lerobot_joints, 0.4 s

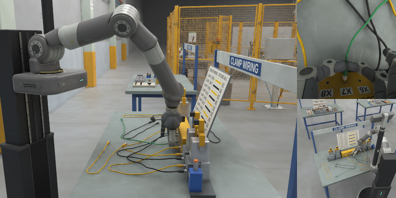R joints 0 69 33 94 -52 35 -71, 541 286 889, -8 17 -98, -42 89 19, 0, tips 0 -12 158, 30 95 176, 0 9 160, -30 96 176. Torso joints 970. Base. Camera 933 -948 1409, -37 90 -22, 92 38 0
{"j1.pos": -0.2, "j2.pos": 68.8, "j3.pos": 33.1, "j4.pos": 94.0, "j5.pos": -51.9, "j6.pos": 35.1, "j7.pos": -71.3, "grip.pos": 0, "thumb_x.pos": 0.0, "thumb_y.pos": -12.3, "thumb_z.pos": 158.0, "index_x.pos": 30.3, "index_y.pos": 95.3, "index_z.pos": 176.0, "middle_x.pos": 0.0, "middle_y.pos": 8.5, "middle_z.pos": 160.2, "ring_x.pos": -30.3, "ring_y.pos": 95.7, "ring_z.pos": 175.9, "t1.pos": 970.4, "forward.pos": 0.0, "left.pos": 0.0, "turn_left.pos": 0.0}

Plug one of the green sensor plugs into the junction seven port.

{"j1.pos": 0.2, "j2.pos": 67.4, "j3.pos": 33.2, "j4.pos": 95.5, "j5.pos": -52.1, "j6.pos": 33.5, "j7.pos": -70.5, "grip.pos": 0, "thumb_x.pos": 0.0, "thumb_y.pos": 0.5, "thumb_z.pos": 149.7, "index_x.pos": 30.3, "index_y.pos": 95.6, "index_z.pos": 175.4, "middle_x.pos": 0.0, "middle_y.pos": -11.3, "middle_z.pos": 146.7, "ring_x.pos": -30.3, "ring_y.pos": 95.7, "ring_z.pos": 175.4, "t1.pos": 970.5, "forward.pos": 0.1, "left.pos": 0.0, "turn_left.pos": 0.0}
